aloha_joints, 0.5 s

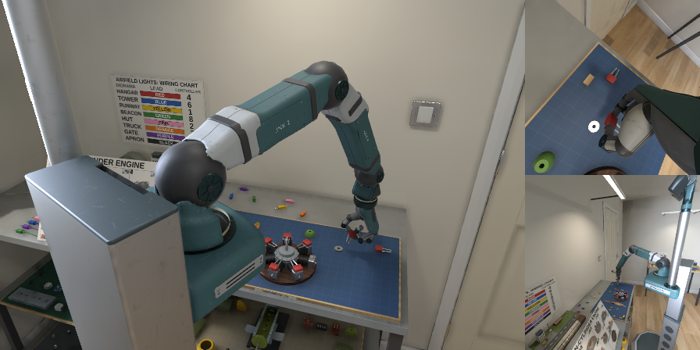R joints 6 69 79 32 67, 615 -17 76, -17 57 -80, 24 -76 -60, 10, tips 18 29 107, 18 64 108, 6 45 63. Torso joints 838. Base. Camera -278 -458 794, 66 59 -47, 66 -75 -1
[0.098, 1.201, 1.373, 0.560, 1.173, 0.11, 0.018, 0.029, 0.107, 0.018, 0.064, 0.108, 0.006, 0.045, 0.063, 0.838, 0.000, 0.000, 0.000]

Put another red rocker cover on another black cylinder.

[0.041, 1.186, 1.420, 0.880, 1.905, 0.00, 0.018, 0.034, 0.105, 0.019, 0.057, 0.105, 0.006, 0.045, 0.063, 0.838, 0.000, 0.000, 0.000]
